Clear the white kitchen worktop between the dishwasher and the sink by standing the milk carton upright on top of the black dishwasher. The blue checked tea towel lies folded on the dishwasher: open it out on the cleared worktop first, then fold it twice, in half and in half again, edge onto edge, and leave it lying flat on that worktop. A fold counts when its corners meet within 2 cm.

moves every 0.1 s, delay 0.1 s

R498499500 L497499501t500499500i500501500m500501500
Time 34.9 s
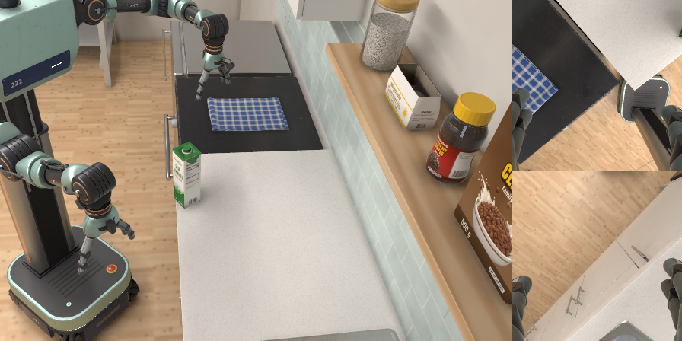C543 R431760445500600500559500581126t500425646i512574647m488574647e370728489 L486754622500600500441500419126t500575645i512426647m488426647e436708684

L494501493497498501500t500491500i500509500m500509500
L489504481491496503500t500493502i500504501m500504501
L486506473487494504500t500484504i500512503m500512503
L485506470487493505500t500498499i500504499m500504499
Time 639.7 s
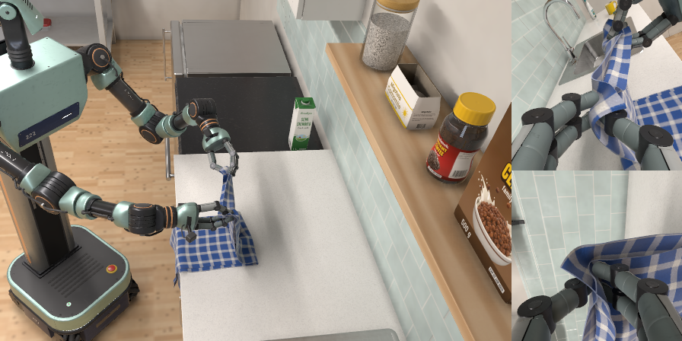C543 R504769487595516528485599496000t500493646i512504648m488505647e379776506 L504767530541534415417553481000t500506646i512494647m488495648e434799618

R493503498500498501500 L488503499501502498500
R494502498500499501500 L490502499
R495501499 L494501500
L496500500
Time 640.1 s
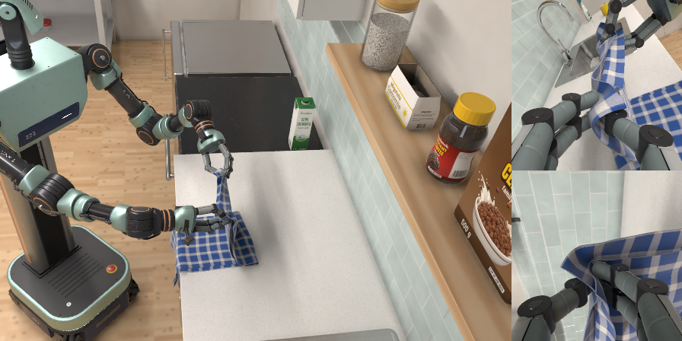C543 R503770486594517529484599495000t500493646i512504648m488505647e378777505 L500768529540534415418555484000t500506646i512494647m488495648e432801618

R498499500500499500500
hold
L499499501
hold
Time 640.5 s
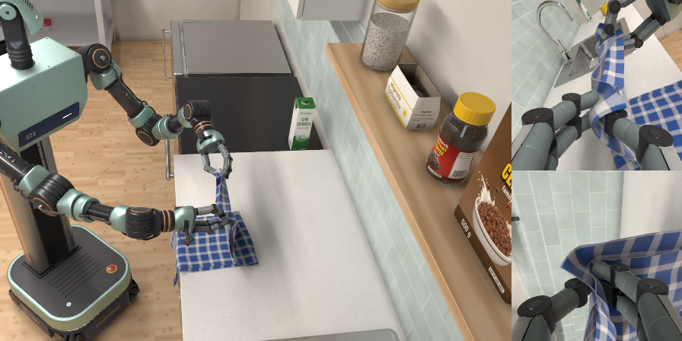C543 R503771486594517530483598495000t500493646i512504648m488505647e378777505 L499769529540534415418555484000t500506646i512494647m488495648e431802618

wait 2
R497499499 L497499501501501499500
R495500499 L495500500
R493501499500500501500 L493501500
R492501498499499501500 L491501499501501499500
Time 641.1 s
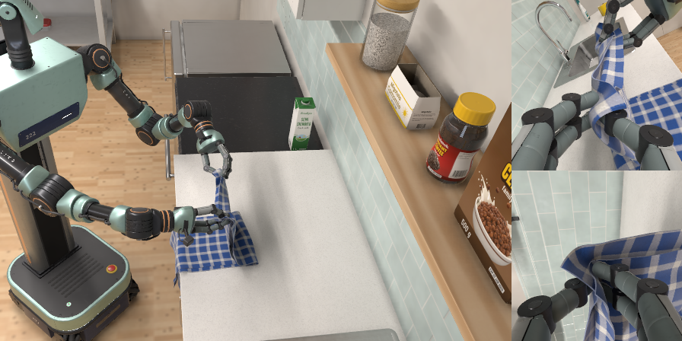C543 R502771486594517530483598495000t500493646i512504648m488505647e378777505 L499769529539534415418556485000t500506646i512494647m488495648e431802618

R491502498 L490502499501502498500
R491502498500499501500 L490502499500502498500
R491503498 L490502499500502498500
R491502498500499501500 L490503499501502498500
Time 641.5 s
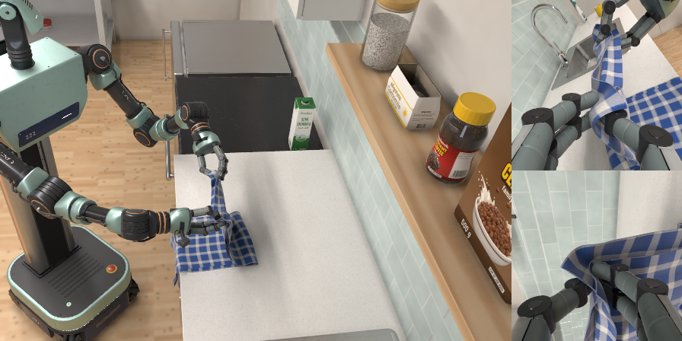C543 R499772486593519531482598494000t500493646i512504648m488505647e376779504 L495770528538534414419557487000t500506646i512494647m488495648e429804618

R490503498 L490503499501502498500
R490502498499499501500 L489502499501502499500
R491502498499499501500 L490502499501502499500
R491502498500499501500 L490503499501502498500
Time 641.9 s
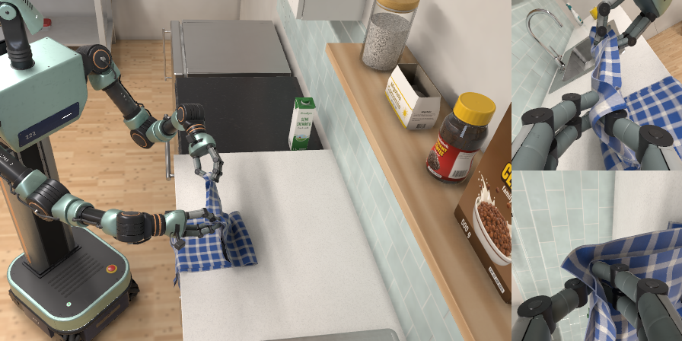C543 R496774485592521532480598493000t500493646i512504648m488505647e374782504 L491772528536534413420559490000t500506646i512494647m488495648e426805617

R491502498500499501500 L490503499
R491502498 L490502500501501498500
R492502499500499501500 L490502500501502498500
R492502499500499502500 L490502499501502499500
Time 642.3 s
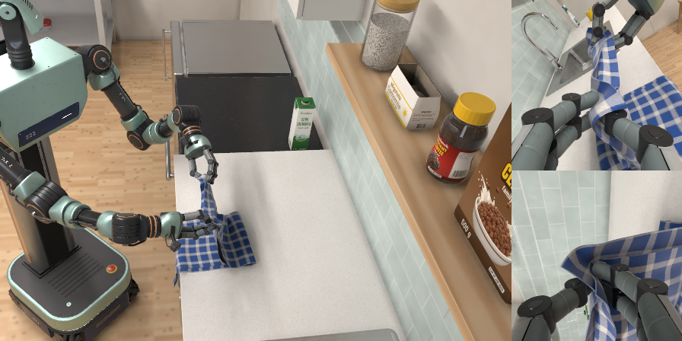C543 R492775484592522534479597492000t500493646i512504648m488505647e373784504 L488774527535534413422562492000t500506646i512494647m488495648e423807617

R494501499 L493501499
R495501499 L495500500500501499500
hold
hold
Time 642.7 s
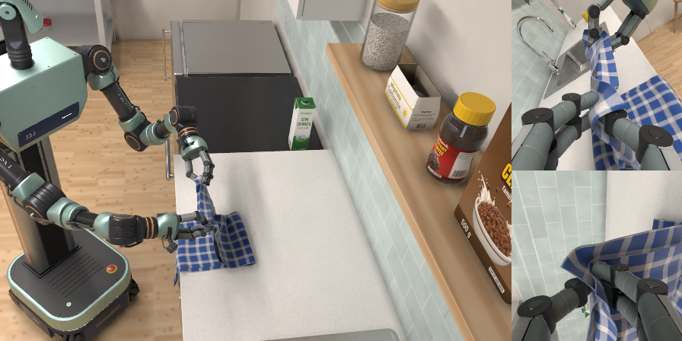C543 R490776484591524534477597492000t500493646i512504648m488505647e372785503 L485775526534534412422563495000t500506646i512494647m488495648e421808616

hold
hold
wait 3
L498499501
R497499500
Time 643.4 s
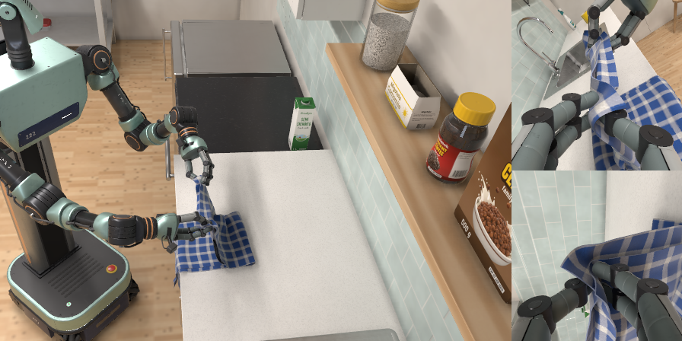C543 R490777484591524534477597492000t500493646i512504648m488505647e371785503 L485775526534534412423563495000t500506646i512494647m488495648e421808616

R496499499 L497500500500501500500
R496500499499500500500 L496500500500501499500
R495500499 L496501500500501499500
R495500499500499501500 L496500501500501499500
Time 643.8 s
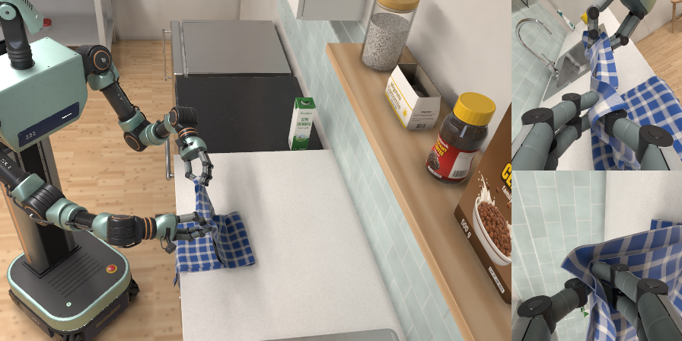C543 R489777483591524534477597491000t500493646i512504648m488505647e371786503 L484775526533534412423564496000t500506646i512494647m488495648e420809616

R495500499 L496500501500501499500
R495500499 L496500500500501499500
R495501499 L496500500500501499500
R495501499 L496500500500501499500
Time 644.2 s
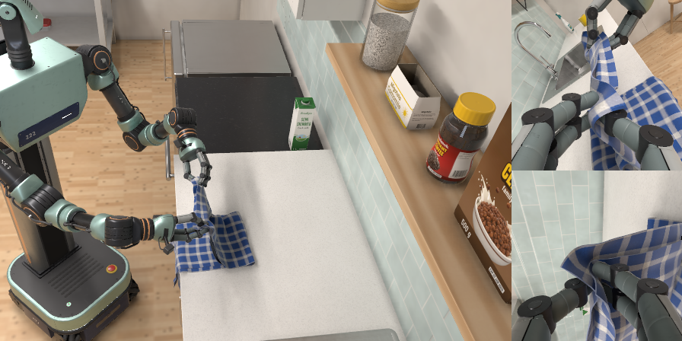C543 R488777483590525535477597491000t500493646i512504648m488505647e370786503 L483776526532533411424564497000t500506646i512494647m488495648e419809617

R495500499 L497500500500501499500
R495499499499499500500 L497500501500501499500
R496499500 L497500501
R497499500500500500500
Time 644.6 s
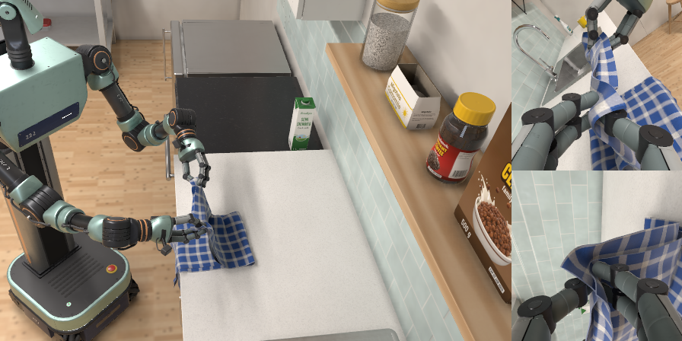C543 R486778483590525536476597490000t500493646i512504648m488505647e369787503 L482776526531533411424566498000t500506646i512494647m488495648e418810617

L498499501
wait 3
L498499501
R498500500 L497501500500501499500
R497502500 L496503500
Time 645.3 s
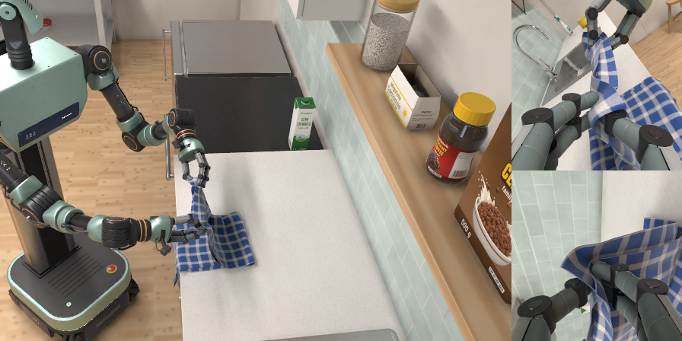C543 R486778483590525536476597490000t500493646i512504648m488505647e369788503 L482776526531533411424566498000t500506646i512494647m488495648e418810617

R495505499 L493505500499502499500
R493507499 L491507500499502498500
R492509499 L490510499499503498500
R492509499 L489511499499503498500
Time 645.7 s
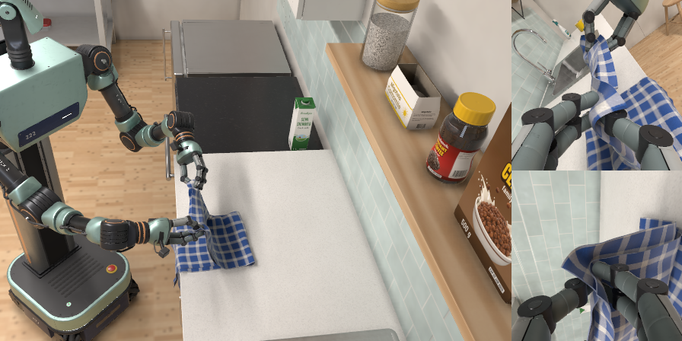C543 R484781482590526536476597491000t500493646i512504648m488505647e367790503 L479779525529531410426567499000t500506646i512494647m488495648e415811618

R492509499 L489511499499503498500
R492510499 L489511499499503498500
R491510499 L489511499499503497500
R491510499 L489511499500504497500
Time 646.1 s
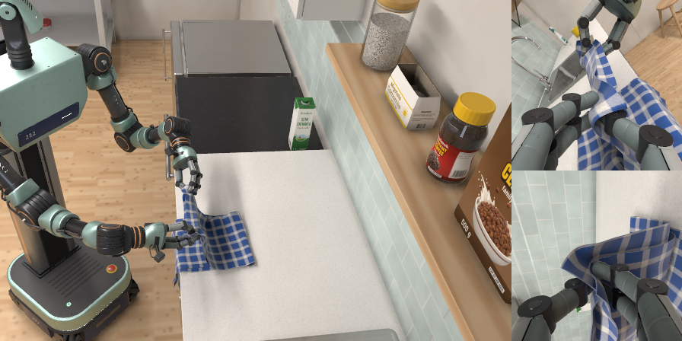C543 R481785482590525536476597491000t500493646i512504648m488505647e365793503 L475785524526529408428569501000t500506646i512494647m488495648e410814620

R491510499500501499500 L490511500500504497500
R491511499 L490511500499503497500
R491510499501501499500 L489511499499503497500
R491509499 L489511499499504497500
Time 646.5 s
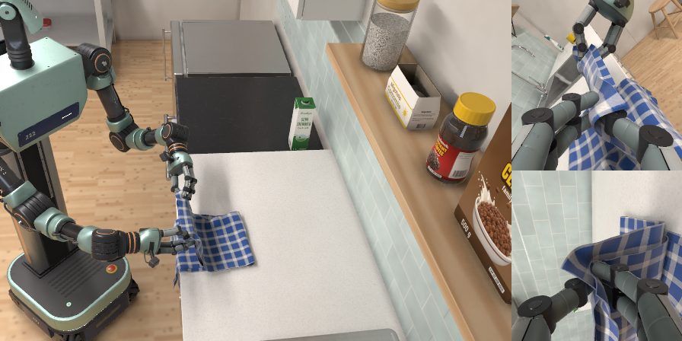C543 R478791481590525535477597491000t500493646i512504648m488505647e361797504 L471790524522527406431573505000t500505646i512494647m488494648e404815622

R491511499500501499500 L489512499499504498500
R491511499 L490511500500504498500
R491511499501501499500 L490511500500504497500
R491512499501501498500 L490511499499504497500
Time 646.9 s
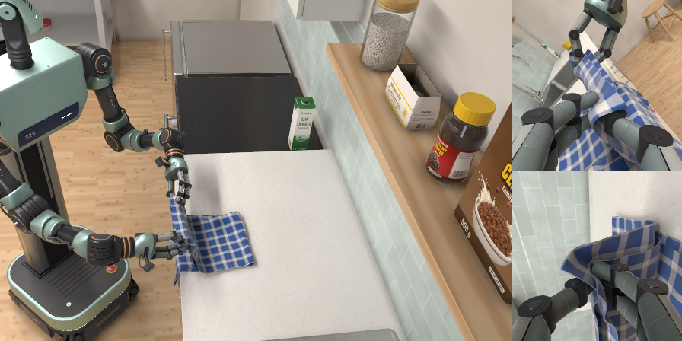C543 R474795481591523534478597492000t500493646i512504648m488505647e357800505 L466795523518525405434575508000t500505646i512494647m488494648e400817623

R491510499 L490511499499504497500
R492509499500500499500 L491509500499504497500
R494506500 L493507500
R496504500 L495504500500502499500
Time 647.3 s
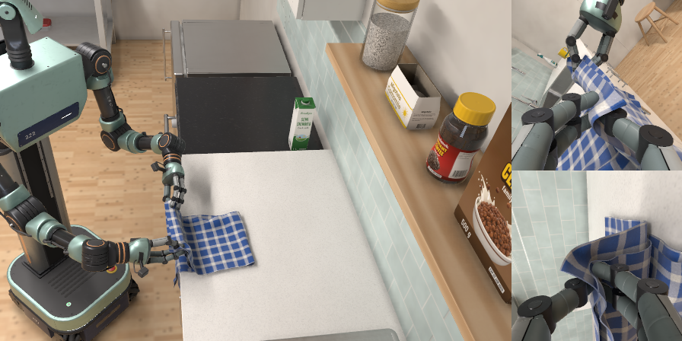C543 R471800480592521533480598493000t500493646i512504648m488505647e353803506 L462800522513523404439578510000t500505646i512494647m488494648e396817624

R498502500 L497501501
R499500500 L499500501
hold
hold
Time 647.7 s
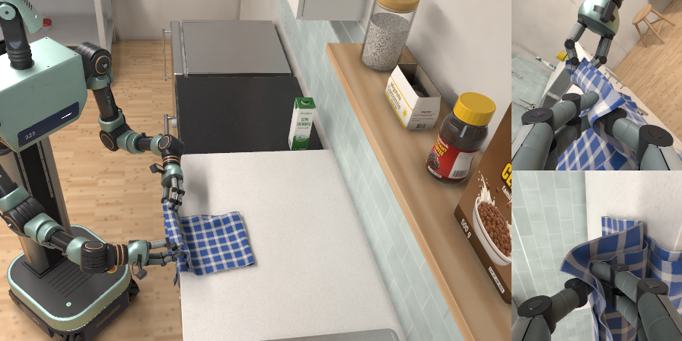C543 R470802480592521533480598493000t500493646i512504648m488505647e352804506 L461802522512523403440579511000t500505646i512494647m488494648e396817624

hold
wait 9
R498500500500501499500 L498500501
R496503500 L496502501500501499500
R495505500501500499500 L494505500500502498500
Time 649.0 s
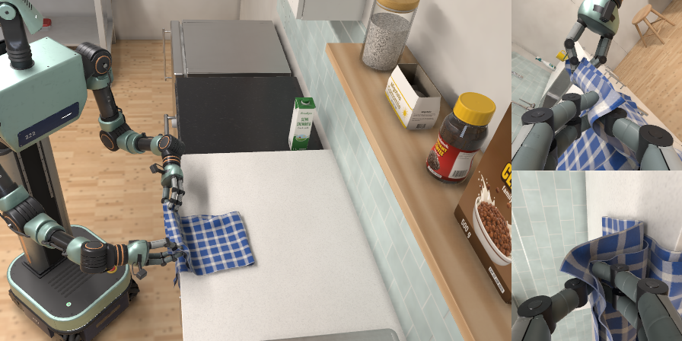C543 R470802480592521533481598493000t500493646i512504648m488505647e352804506 L461802522512523403439579511000t500505646i512494647m488494648e395817624

R493507500501500499500 L492508500500503498500
R492510500500501499500 L491509500500504498500
R492510500500501499500 L491509500500504497500
R492509500501501498500 L491510500500504497500
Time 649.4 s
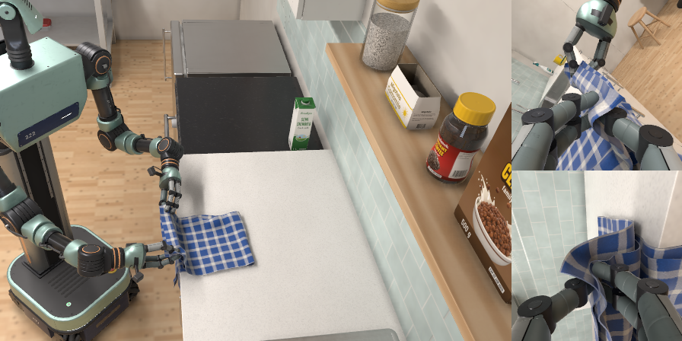C543 R467806480593519532482598493000t500493646i512504648m488505647e349806507 L458805522508522403442581514000t500505646i512494647m488494648e393818625

R492510499 L491510500500504497500
R492510499501500498500 L491509500500504497500
R492510500 L491509500501504496500
R492509500500500498500 L491509500501505496500
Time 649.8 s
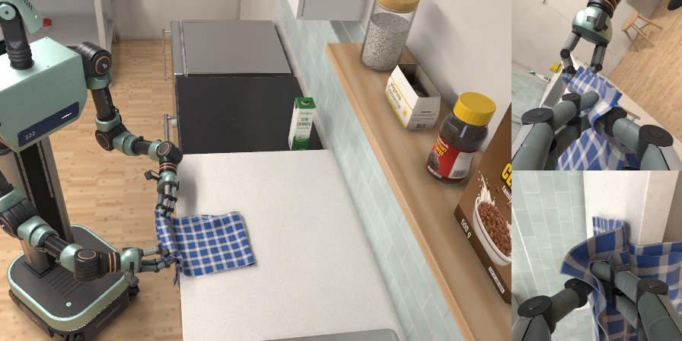C543 R464810479593517532484599495000t500493646i512504648m488505647e345808508 L455810522503522402447583517000t500505646i512494647m488494648e391818625

R492508499 L492508500500504497500
R494507500501500499500 L494505501500503497500
R496504500501500499500 L496503501
L498501501500501499500
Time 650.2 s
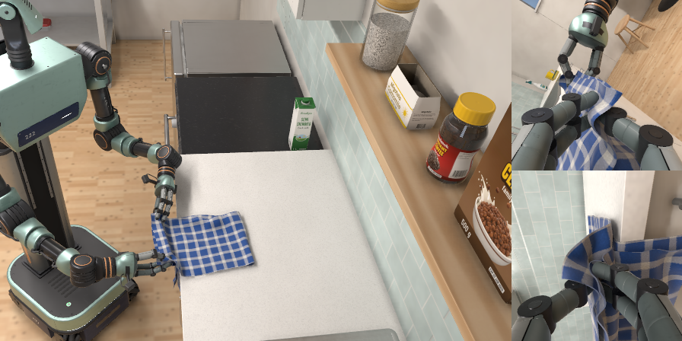C543 R461815479594514532486599496000t500493646i512504648m488505647e342809508 L451814521499522403453586520000t500505646i512494647m488494648e390818625

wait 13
Rt500515493i500487494m500490495
Rt500512495i500490496m500492497
Rt500510496i500491496m500494497
R499499499t500508497i500492497m500495498
R499499498t500507497i500493497m500496498
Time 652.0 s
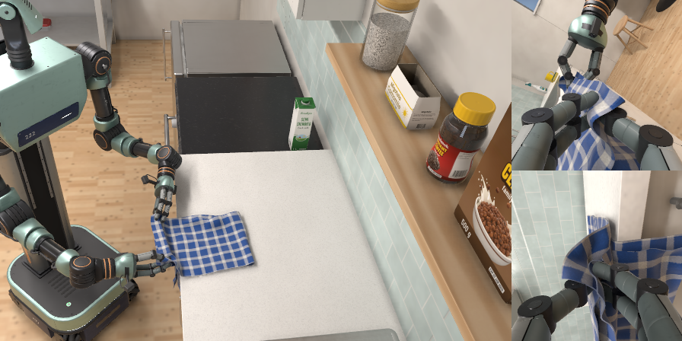C543 R461815479594514532487599496000t500493646i512504648m488505647e342809508 L451814521498523403454586521000t500505646i512494647m488494648e390818625

R500499497t500506498i500494498
R500499496m500497499
R500498495t500505498i500495498
R500498494
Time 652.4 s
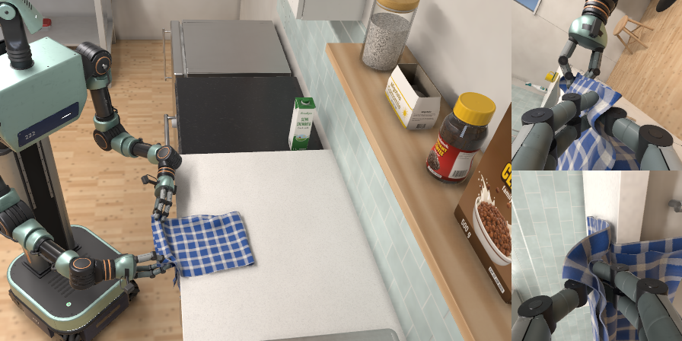C543 R461815478594514532487599496000t500493647i512504648m488506647e342809507 L451814521498522403454586521000t500505646i512494647m488494648e390818624

R500498495t500505498
R500499496m500496498
Rt500505498i500495498
hold
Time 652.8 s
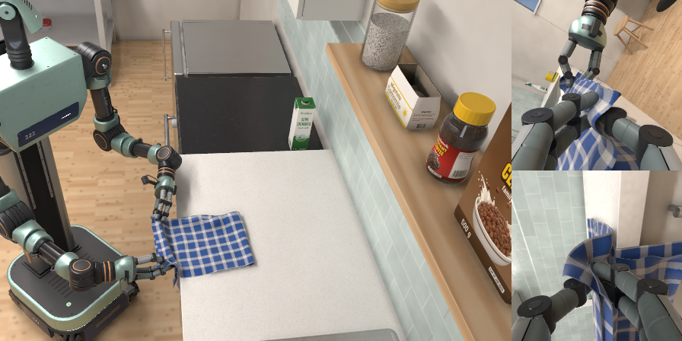C543 R461815477594514533487599496000t500492647i512505648m488508648e343808505 L451814521498522403454586521000t500505646i512494647m488494648e390818624

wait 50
Rt500505498i500495498
Rt500502498i500498498m500498499
Rt500499498i500503498m500501499
Rt500498499i500504498m500502499
Ri500504499m500502499
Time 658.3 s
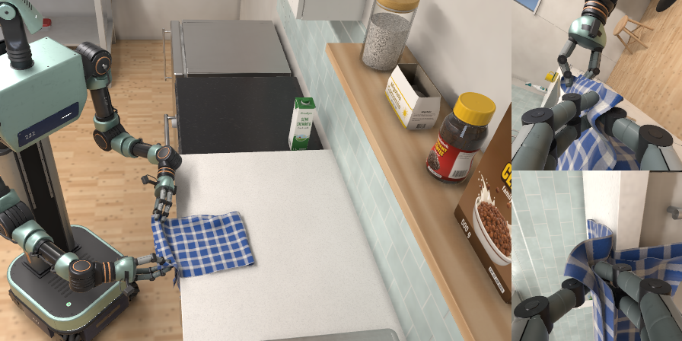C543 R461815476594514532487599496001t500490646i512507647m488509647e343808505 L451814521498522403454586521000t500505646i512494647m488494648e390818624

Rt500499499i500503499
hold
Ri500501500
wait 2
Rt500503499i500498499m500497499
Rt500506498i500495498m500494498
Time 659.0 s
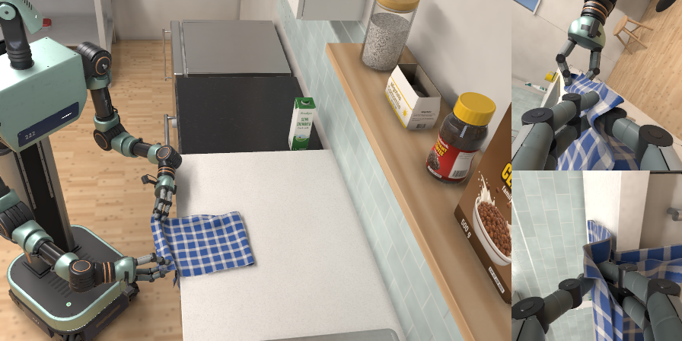C543 R461815476594514532487599496004t500489645i512511646m488510647e343808505 L451814521498523403454586521000t500505646i512494647m488494648e390818625

Rt500508496i500493497m500493497
Rt500506498
Rt500503499i500498500m500497499
Rt500502500i500499500
Rt500501500i500500501m500499500
Rt500499500i500501500
hold
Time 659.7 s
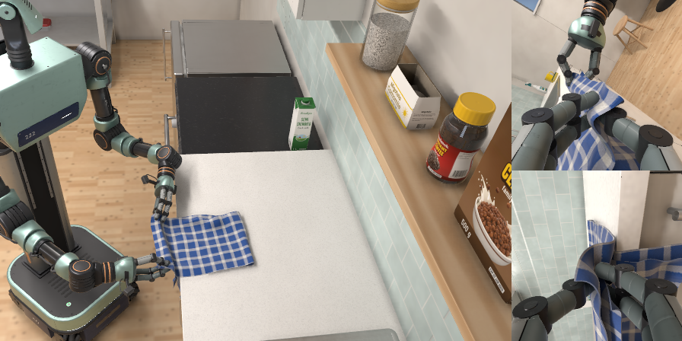C543 R461815476594514532487599496000t500492644i512507645m488507646e343808505 L451814521498523403454586521000t500505646i512494647m488494648e390818625

R500499500t500499501i500501501m500500501
R501499498t500499501
R501498496t500499501i500501501
R500498496
R500499496
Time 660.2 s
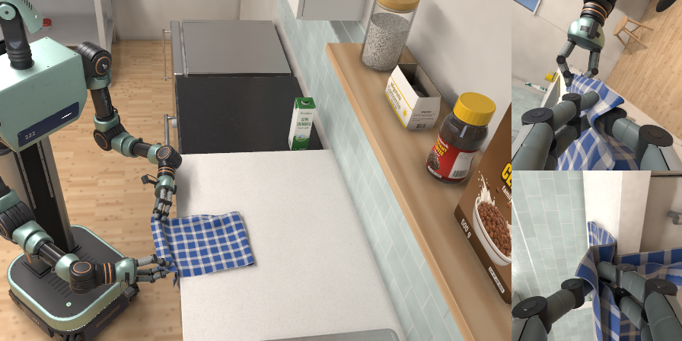C543 R462815475594514532487599496000t500491645i512508646m488508647e343807504 L451814521498523403454586521000t500505646i512494647m488494648e390818625

R500499497
R500499498
R500499499
hold
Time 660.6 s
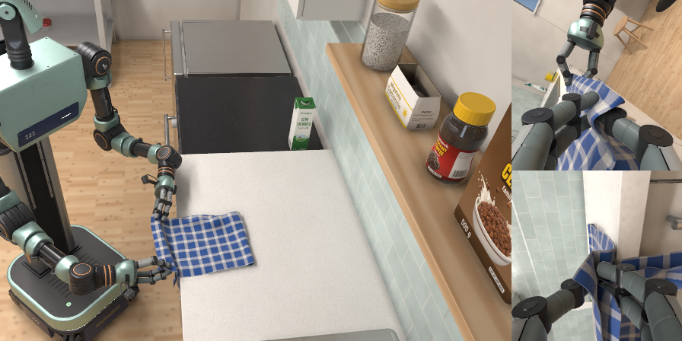C543 R462815473594514532487599496000t500491645i512508646m488508647e344807503 L451814521498523403454586521000t500505646i512494647m488494648e390818625

hold
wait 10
R499499500497500499500
R499499500493499497500
R499498500488498496500
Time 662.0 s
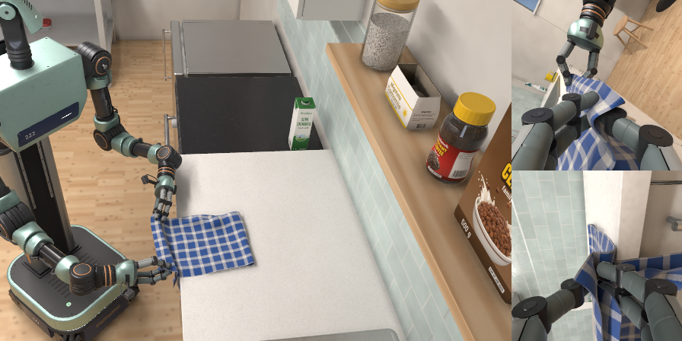C543 R462815473594514532487599494000t500491645i512508646m488508647e344806503 L451814521498523403454586521000t500505646i512494647m488494648e390818625

R500498500485498495500
R500498499484498494500
R500499499484498494500
R500499499484497494500
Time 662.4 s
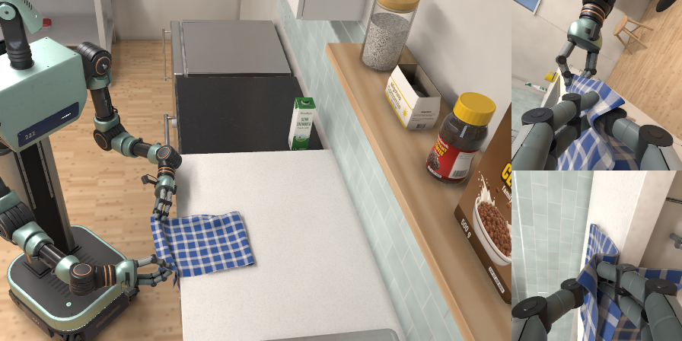C543 R462815473594514532495596473000t500491645i512508646m488508647e344806503 L451814521498523403454586521000t500505646i512494647m488494648e390818625

R500498500485497495500
R499498500487498496500
R499499500491499497500
hold
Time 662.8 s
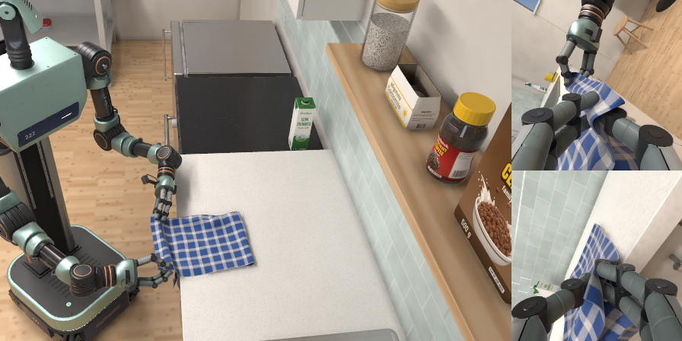C543 R463815472594514532503588452000t500491645i512508646m488507647e345806502 L451814521498523403454586521000t500505646i512494647m488494648e390818625

R499499501499500499500
hold
hold
hold
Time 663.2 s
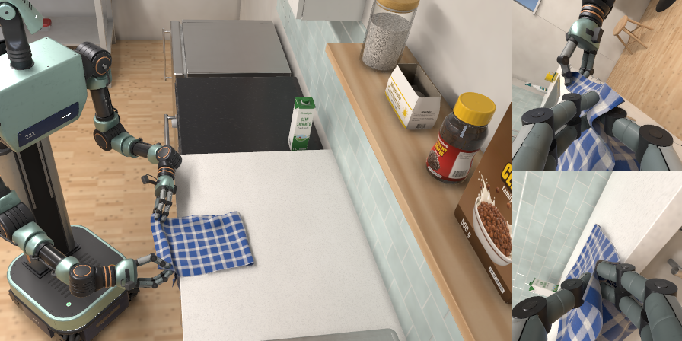C543 R463815472594514532505586449000t500491645i512508646m488507647e345806502 L451814521498523403454586521000t500505646i512494647m488494648e390818625

hold
hold
hold
hold
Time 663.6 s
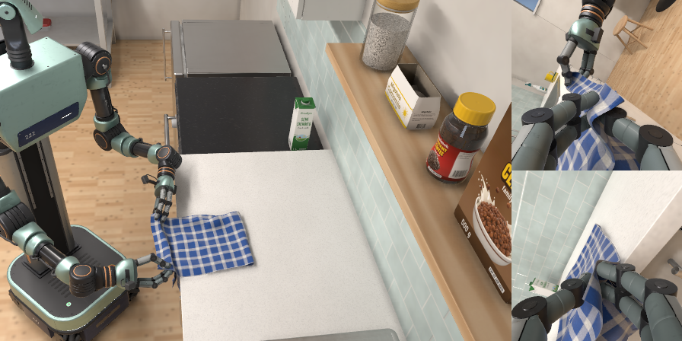C543 R463815472594514532505586449000t500491645i512508646m488507647e345806502 L451814521498523403454586521000t500505646i512494647m488494648e390818625

hold
hold
hold
hold
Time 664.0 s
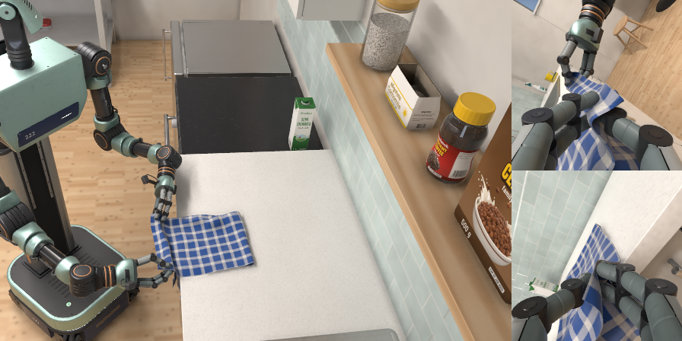C543 R463815472594514532505586449000t500491645i512508646m488507647e345806502 L451814521498523403454586521000t500505646i512494647m488494648e390818625

hold
Rt500503499i500498499m500498499
Rt500508497i500494498m500493497
Rt500514494i500490496m500489495
Rt500515493i500488495m500488495
Rm500488494
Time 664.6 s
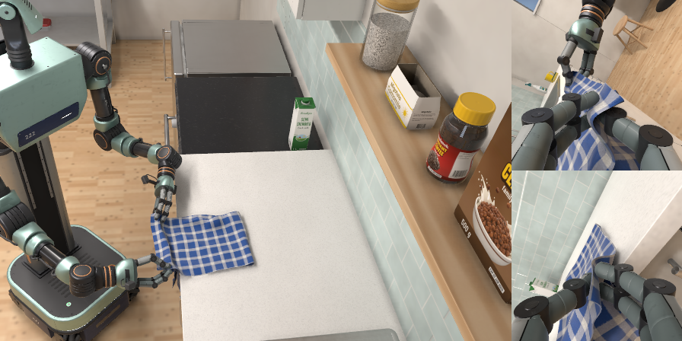C543 R463815472594514532505586449000t500493644i512506646m488506646e345806502 L451814521498523403454586521000t500505646i512494647m488494648e390818625

Rt500514493
hold
Rm500488494
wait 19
Lt500481490i500515493
Lt500489493i500508495m500510494
Lt500504497i500495498m500496497
Lt500514499i500487499m500487498
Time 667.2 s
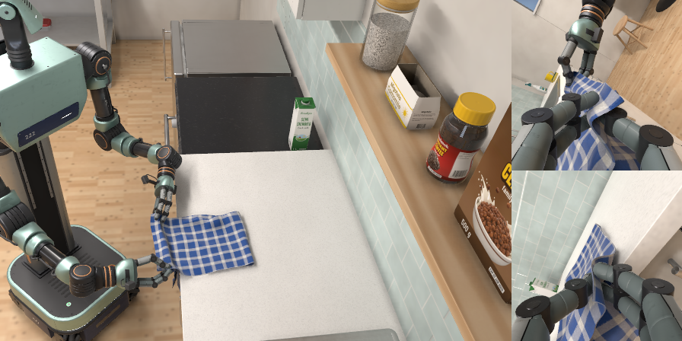C543 R463815472594514532505586449000t500494644i512505645m488506646e345806502 L451814521498523403454586521000t500506646i512494647m488494648e390818625

Lt500516500i500485500m500485499
Lt500513501i500488501
Lt500506501i500495501m500495501
Lt500501500
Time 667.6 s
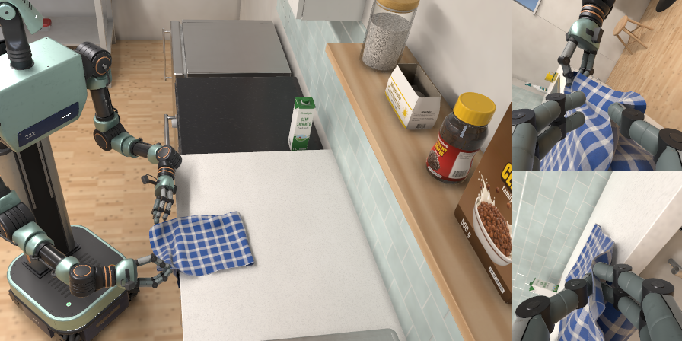C543 R463815472594514532505586449000t500494644i512505645m488506646e345806502 L451814521498523403454586521024t500521645i512480646m488480646e390818625

L499499501t500501500i500499500m500499500
L498499503t500501500i500499500m500499500
L497499506t500503500i500497500m500497500
L497498510m500498500
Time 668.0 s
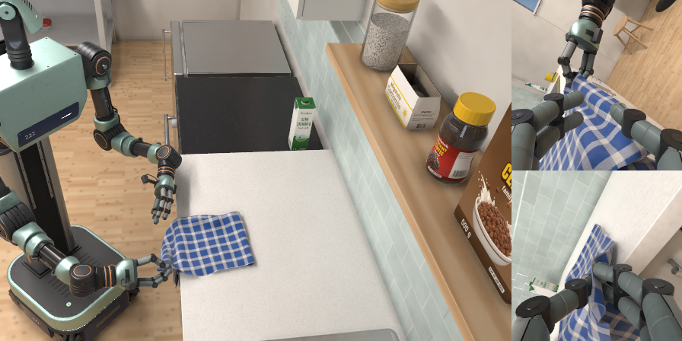C543 R463815472594514532505586449000t500494644i512505645m488506646e345806502 L451814522498523403454586521026t500522645i512479647m488479647e389818625

L496498513
L495497515
L495496516501500500500
L496494518502500500500
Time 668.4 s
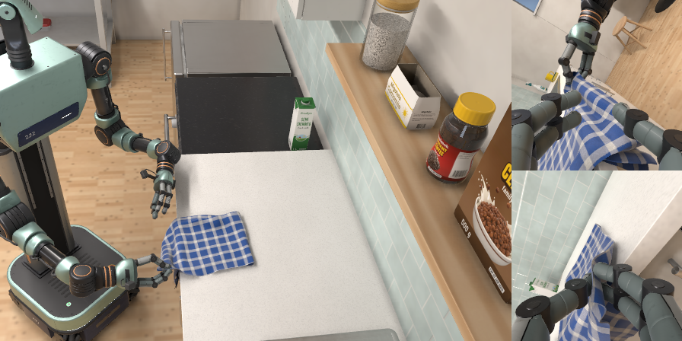C543 R463815472594514532505586449000t500494644i512505645m488506646e345806502 L449813528498523403454586521030t500524645i512477647m488477647e389818631

L496493518502500500500
L496495514
L497496509501500500500
hold
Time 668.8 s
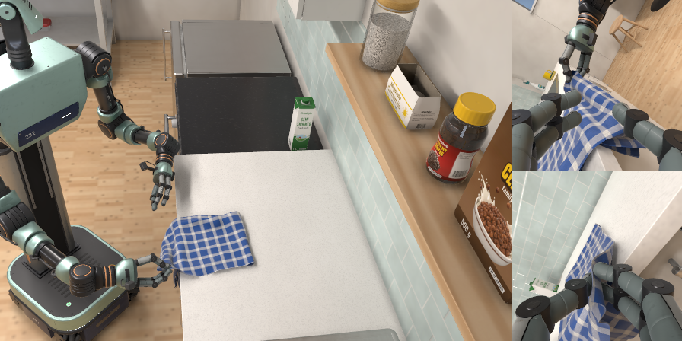C543 R463815472594514532505586449000t500494644i512505645m488506646e345806502 L448811534498525403453585523030t500524645i512477647m488477647e391817641

hold
hold
hold
L499499501
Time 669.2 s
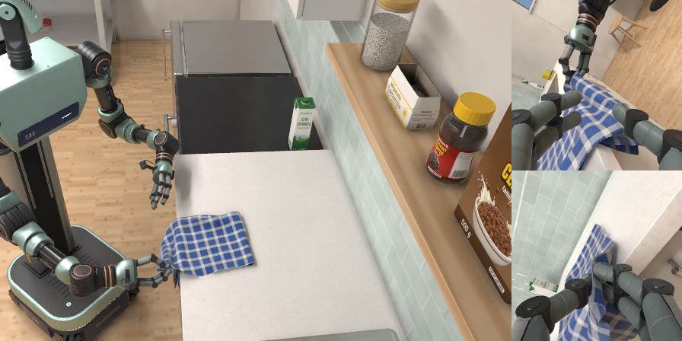C543 R463815472594514532505586449000t500494644i512505645m488506646e345806502 L448811535498526403453585524030t500524645i512477647m488477647e391817642

hold
hold
R498499501502500501500
R498498502504501502500
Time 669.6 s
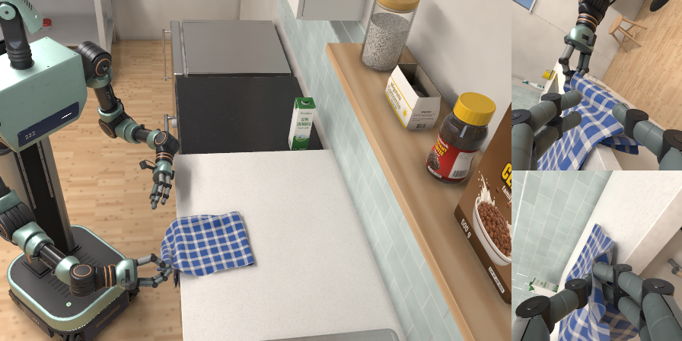C543 R463815472594514532505586449000t500494644i512505645m488506646e345806502 L448811535498526403453585524030t500524645i512477647m488477647e391817642

R497498502507501503500
R496497503510501503500
R495497503511502503500
R495497504511502504500
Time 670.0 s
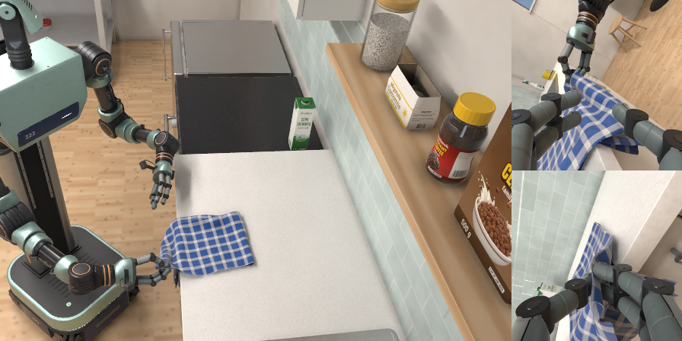C543 R462814473594514532500592460000t500494644i512505645m488505646e344807503 L448811535498526403453585524030t500524645i512477647m488477647e391817642

R495497504511502504500
R496498503510501503500
R497498502508501502500
R497498502506501502500
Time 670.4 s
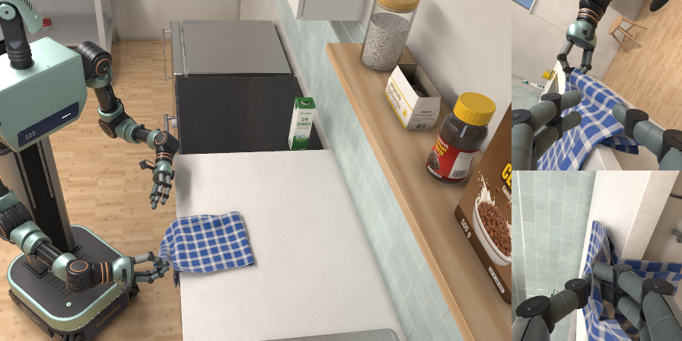C543 R460814474594514532494597475000t500495644i512505645m488505646e342808504 L448811535498526403453585524030t500524645i512477647m488477647e391817642

hold
hold
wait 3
R498498500
hold
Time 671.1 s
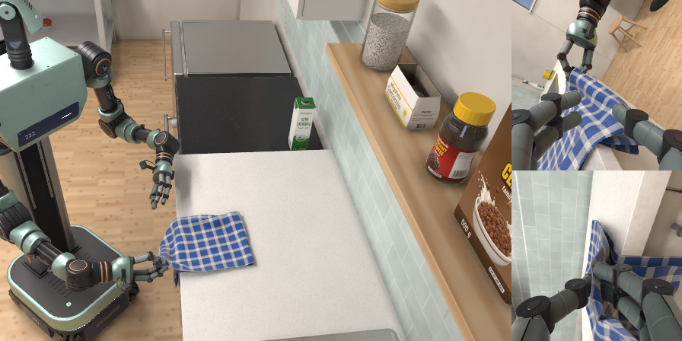C543 R460814475594514532493598479000t500495644i512505645m488505646e341808504 L448811535498526403453585524030t500524645i512477647m488477647e391817642

R496497501
R495496501
R496497500
R497497500
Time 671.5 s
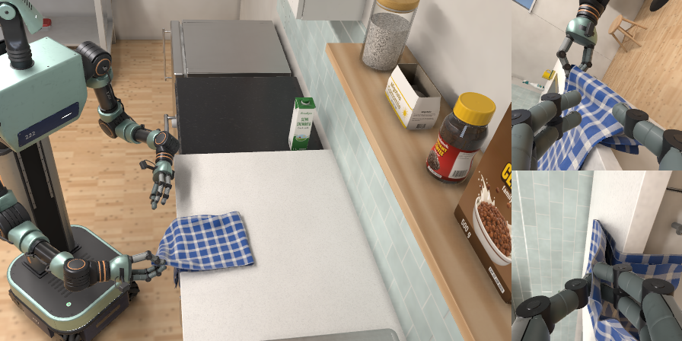C543 R458813475594514532493598479000t500495644i512505645m488505646e340809505 L448811535498526403453585524030t500524645i512477647m488477647e391817642

hold
hold
hold
R499497501
R499494501500500499500
